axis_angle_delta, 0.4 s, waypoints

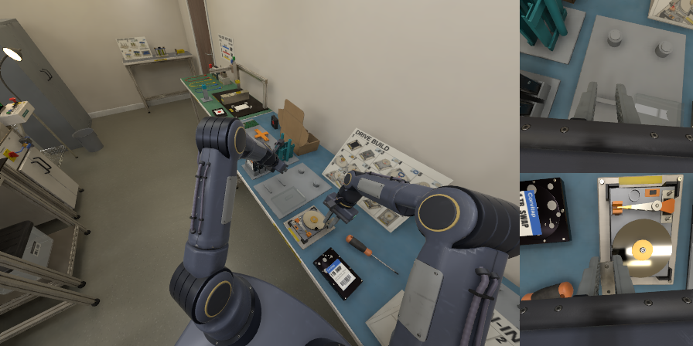R 487 -33 86, -23 11 -97, 45 90 0, 17. L 652 248 126, 60 -22 -77, -34 -94 0, 24. Camera 45 41 736, 61 34 -72, 49 -87 0

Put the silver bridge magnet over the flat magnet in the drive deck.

right position: -2.5 9.6 -0.1; rotation: 0.12 0.05 -0.99 2.1; gripper: 0.8
left position: 0.0 0.0 0.0; rotation: 0.99 -0.03 -0.10 0.1
